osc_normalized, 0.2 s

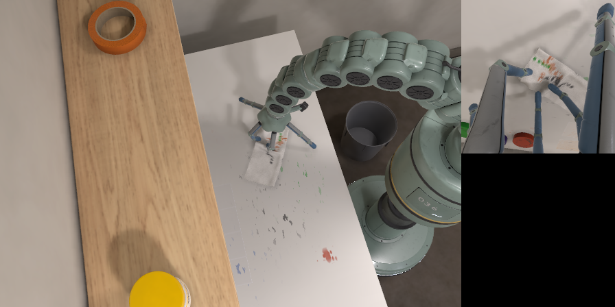R 155 -511 23, 3 -10 -99, 100 -5 3, 46, tips 0 -30 191, 139 -45 165, 17 24 192, -17 24 192, -137 -45 167. Camera 648 -246 1341, -27 -24 -93, -53 84 -6

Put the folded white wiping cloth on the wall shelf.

[-0.001, -0.002, -0.060, 0.000, 0.000, 0.000, 0.49, 0.000, 0.000, 0.000, 0.000, 0.000, 0.000, 0.000, 0.000, 0.000, 0.000, 0.000, 0.000, 0.000, 0.000, 0.000]
